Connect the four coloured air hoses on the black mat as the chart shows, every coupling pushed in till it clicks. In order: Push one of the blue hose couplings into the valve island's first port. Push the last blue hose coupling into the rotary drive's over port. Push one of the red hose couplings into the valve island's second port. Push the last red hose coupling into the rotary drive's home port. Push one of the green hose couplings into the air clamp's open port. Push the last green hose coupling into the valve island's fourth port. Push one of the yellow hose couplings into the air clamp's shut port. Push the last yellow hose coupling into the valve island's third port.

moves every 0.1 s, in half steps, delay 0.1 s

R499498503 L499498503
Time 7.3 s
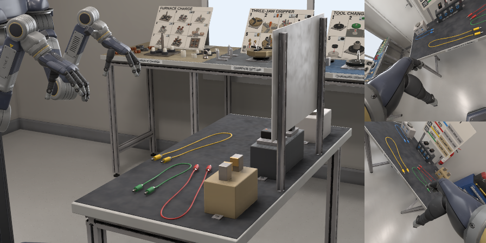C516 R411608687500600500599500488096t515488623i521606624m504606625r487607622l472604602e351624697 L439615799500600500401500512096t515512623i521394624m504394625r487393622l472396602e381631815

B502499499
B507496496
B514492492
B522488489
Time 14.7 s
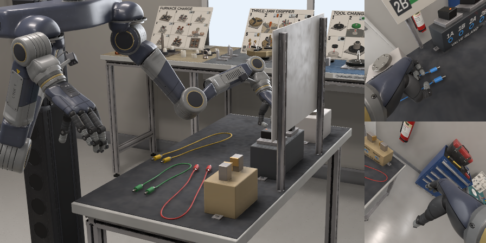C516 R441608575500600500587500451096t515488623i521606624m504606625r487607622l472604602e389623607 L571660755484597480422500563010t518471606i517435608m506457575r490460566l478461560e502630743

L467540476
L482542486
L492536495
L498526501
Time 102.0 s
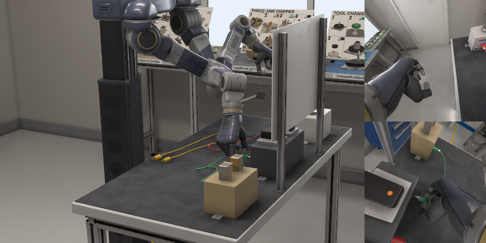C516 R542661685533594506447524419002t518534606i519558608m506545563r490543556l478542551e524614781 L583632851499597474400500502010t517471607i518435608m506457574r490460566l479461559e532632817

R509498495
R509498495e509492495
hold
Rt503509496i501491495
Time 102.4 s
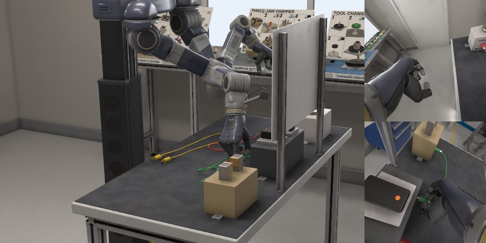C516 R544661683533594506446524419002t517534606i519558608m506545563r490543556l478542551e526613779 L583632851499597474400500502010t517471607i518435608m506457574r490460566l479461559e532632817

Rt503510495i501490494
Rt503512494i502488493
Rt504515492i503486491
R506500498t504516491i503485490
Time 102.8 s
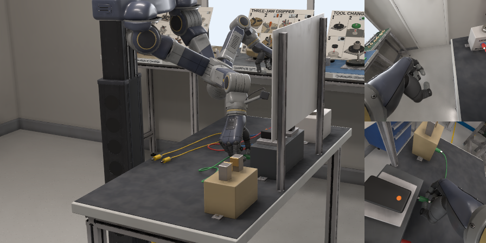C516 R544661683533594506446524419002t517534606i518557607m506545563r490543556l478542551e526612779 L583632851499597474400500502010t517471607i518435608m506457574r490460566l479461559e532632817

R507500495
R505498496t504517491i503484490
hold
hold
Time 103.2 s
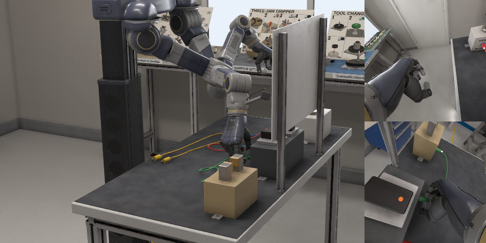C516 R544661683533594506446524419001t517535605i519557607m506545563r490543556l478542551e526612778 L583632851499597474400500502010t517471607i518435608m506457574r490460566l479461559e532632817

hold
R506498498t502517491
R509498495
R512498493
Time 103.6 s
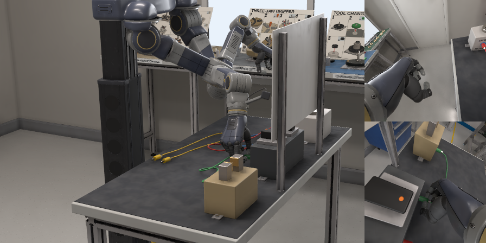C516 R545661683533594506446524419001t517535605i519557607m506545563r490543556l478542551e526612778 L583632851499597474400500502010t517471607i518435608m506457574r490460566l479461559e532632817

R517498494
R521498492
R524498491
R524500491
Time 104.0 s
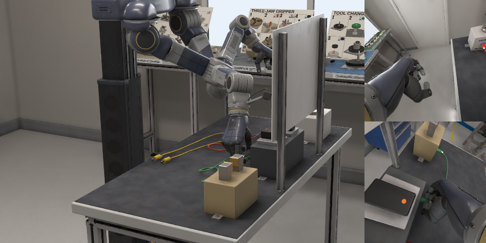C516 R545661682533594506445524420001t513535605i519557607m506545563r490543556l478542551e527612777 L583631851499597474400500502010t517471607i518435608m506457574r490460566l479461559e532632817

R524500491
R524498491
hold
R517500494
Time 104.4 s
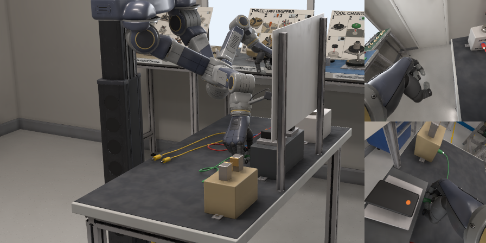C516 R547661681533594506445524420000t512536604i519557607m506545563r490543556l478542551e527612776 L583631851499597474400500502010t517471607i518435608m506457574r490460566l479461559e532632817

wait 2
R517500494
R519500493
R521500492
R522500490499498498500
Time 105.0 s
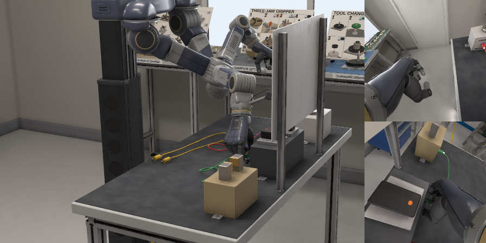C516 R547661681533594506445524420000t511536604i519557607m506545563r490543556l478542551e527612776 L583631851499597474400500502010t517471607i518435608m506457574r490460566l479461559e532632817

hold
hold
hold
R509498501
R498496507
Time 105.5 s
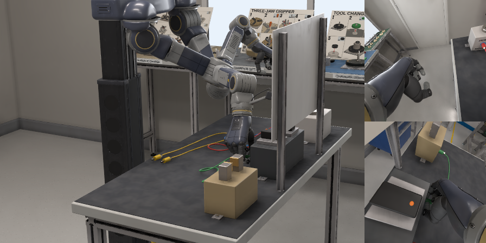C516 R548661681533594506445524420000t511536604i519557607m506545563r490543556l478542551e528612776 L583631851499597474400500502010t517471607i518435608m506457574r490460566l479461559e532632817

R498498507
hold
hold
R496498501500500500500
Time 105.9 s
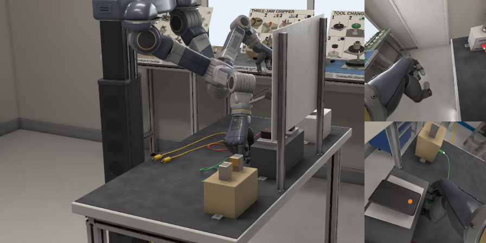C516 R547660682533594506446524420000t513536605i519557608m506545563r490543556l478542551e527612777 L583632851499597474400500502010t517471607i518435608m506457574r490460566l479461559e532632817

hold
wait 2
Rt504514493i503485491
Rt502506497i501493497
Rt500499500i500501500
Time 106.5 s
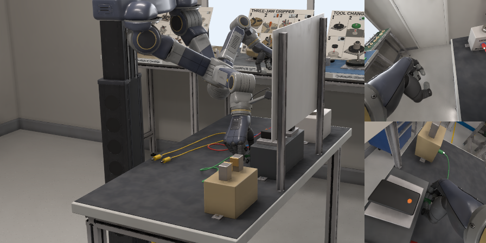C516 R547660682533594506446524420001t514536605i519557608m506545563r490543556l478542551e527612777 L583632851499597474400500502010t517471607i518435608m506457574r490460566l479461559e532632817

Rt500498500i500502500
Rt500497500i500503500
Rt500496499i500503499
Rt501494501i499506499m500499504r500498503l500499503
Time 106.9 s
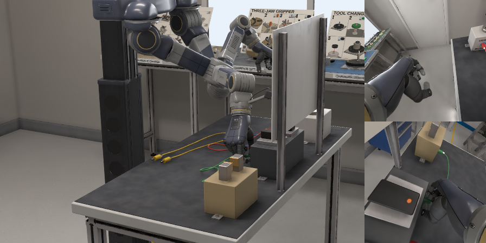C516 R547660682533594506446524420004t514533605i518560608m506545563r490543556l478542551e527612777 L583632851499597474400500502010t517471607i518435608m506457574r490460566l479461559e532632817

Rt502496501i499504500m500499506r500499503
Rt503499501r500498507l501498506
R501498502m500500506r500500504l500499504
R500498504t502501500m500500506r500499503l500500503
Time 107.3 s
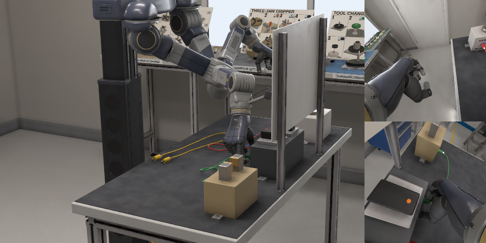C516 R547660682533594506446524420011t515528606i517565608m506544568r490542559l478540554e527612777 L583632851499597474400500502010t517471607i518435608m506457574r490460566l479461559e532632817

R492498507r500500502l500500502
R478498510r500500502
R475498512r500500502
R476498511r500500502l501500501
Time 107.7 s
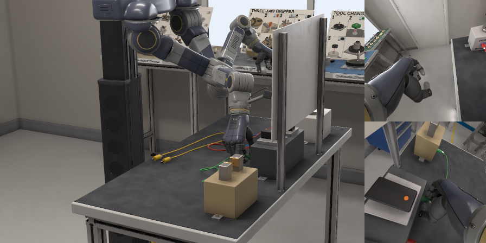C516 R545660683533594505446524420010t517529606i517565608m506544574r490541563l478540558e526613779 L583632851499597474400500502010t517471607i518435608m506457574r490460566l479461559e532632817

R486498508l501500501
Rr500499501
Rr500499501
R497500499
Rt500502501i500497500
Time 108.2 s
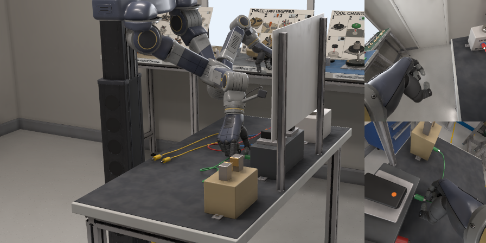C516 R542660685533594506446524420010t517529606i517565608m506544574r490540566l479539559e525614781 L583632851499597474400500502010t517471607i518435608m506457574r490460566l479461559e532632817

Rt500505500i501495500
Ri501495500
Ri501495500
Ri500495500
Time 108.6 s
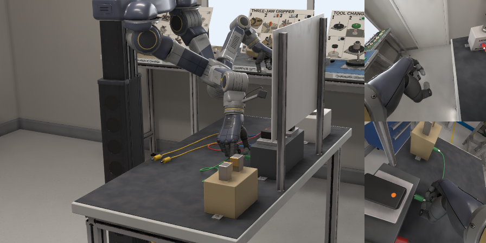C516 R542660685533594506446524420005t517533606i518561608m506544574r490540566l479540559e525614781 L583632851499597474400500502010t517471607i518435608m506457574r490460566l479461559e532632817

Rt500501500i500495500
Rt500502500i500495500
Rt500503500i500500499
Rt500503500i500501499
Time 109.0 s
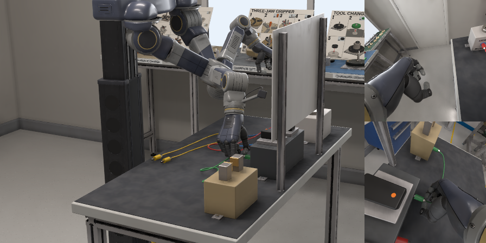C516 R542660685533594506446524420000t517535606i518556609m507544574r490540566l479540559e525614781 L583632851499597474400500502010t517471607i518435608m506457574r490460566l479461559e532632817

Rt501503498i501494497r500500499
Rt502509494i503487493m500500497r500500497l500500498
Rt502515490i504482489
Rm500500497r500500497l501500497
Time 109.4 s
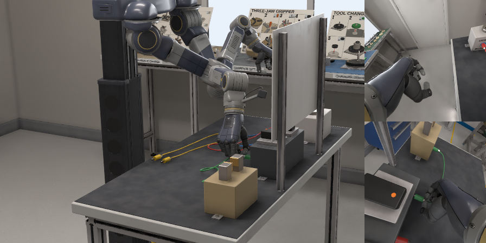C516 R542660685533594506446524420000t518536606i519555608m507544573r490540565l479540559e525614781 L583632851499597474400500502010t517471607i518435608m506457574r490460566l479461559e532632817

Rt502517490m500500497r500500497
Ri504483489m500500497l501501498
Rm500500497r500500497l500500498
Rm500500497l500500498
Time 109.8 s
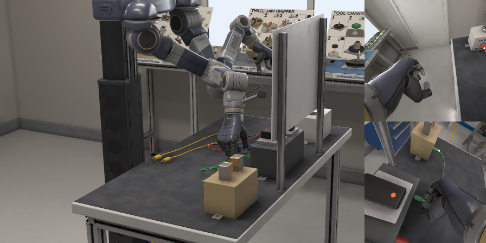C516 R542660685533594506446524420000t518536606i519555608m507544569r490540561l479540556e525614781 L583632851499597474400500502010t517471607i518435608m506457574r490460566l479461559e532632817

Rt502518489i504482488m500500497r500501497l500500498
hold
Rm500500497r500501498l500501498
R504500499
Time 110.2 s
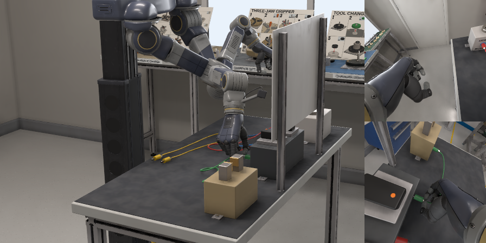C516 R542660685533594505446524420000t518536607i519554609m507544566r490541558l479540553e525614781 L583632851499597474400500502010t517471607i518435608m506457574r490460566l479461559e532632817

R509500496m500501498r500501498
R513500495
R518500491t503518489i504482487r500501499l500501499
R522500490
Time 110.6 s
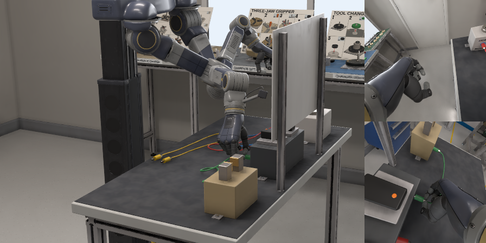C516 R542660684533594506445524420000t516536606i519554609m507545563r490541557l478541552e525613780 L583631851499597474400500502010t517471607i518435608m506457574r490460566l479461559e532632817

R524498489r499502499
R522498490
R524498489
hold
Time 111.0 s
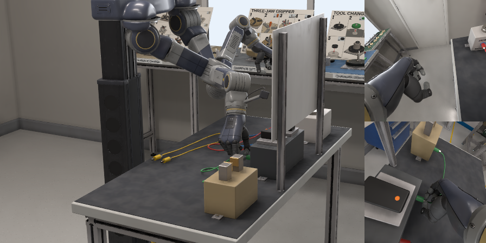C516 R543660684532594506445524420000t516536606i519554609m507545563r490543556l478542551e526613778 L583631851499597474400500502010t517471607i518435608m506457574r490460566l479461559e532632817

hold
R514498497
R505498502
R498500505
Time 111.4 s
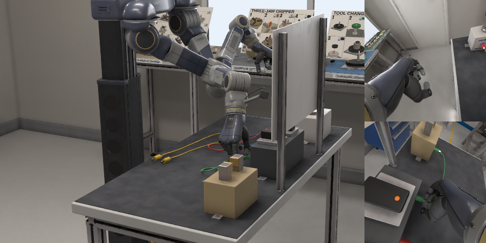C516 R543660684533594506445524420000t516537606i519554609m507545563r489543556l478542551e526613779 L583631851499597474400500502010t517471607i518435608m506457574r490460566l479461559e532632817

R493500509
R493500509
hold
R493498505
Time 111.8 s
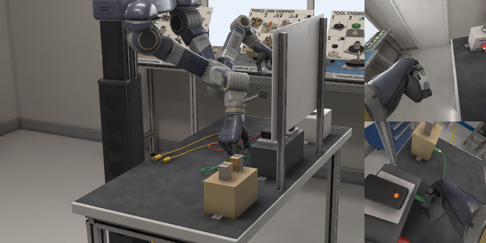C516 R543660684534594505446524419000t518537607i519554609m507545563r489543556l478542551e525614780 L583632851499597474400500502010t517471607i518435608m506457574r490460566l479461559e532632817

hold
hold
R496500501t501512493i502488491m500499502r500499502l500499501
R498500501t500502497i500501496m500499506r501497506l501499503
Rt500493500i499510499m499499510r500498507l501497506
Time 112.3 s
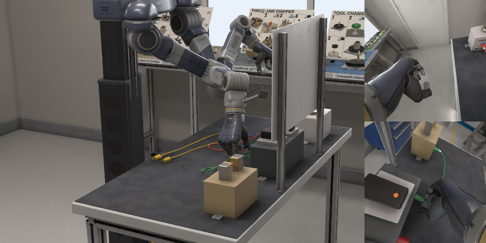C516 R543660684533594506446524420000t518537607i519554609m507545563r490543556l478542551e525614780 L583632851499597474400500502010t517471607i518435608m506457574r490460566l479461559e532632817

Rt499491501i498511499m499500509r500499505l501498507
Rt499491502i498510501
R496494500t500496500i499504500m500500502r500500502
R491470504t500500499i499500500r500500502l500500502
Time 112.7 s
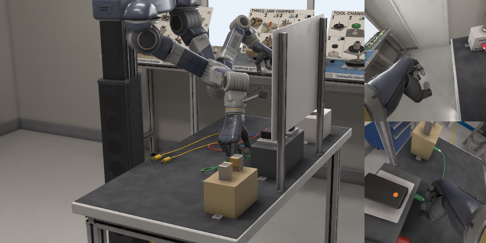C516 R543660685533594506446524420011t518529607i518565608m506544574r490541563l479539558e525614780 L583632851499597474400500502010t517471607i518435608m506457574r490460566l479461559e532632817

R482448509497504499500i500499500r500500502
R466450522494516496500i500499500r500500502
R450462532490526495500e481496546
R445474534489532498500r500499501e474500551
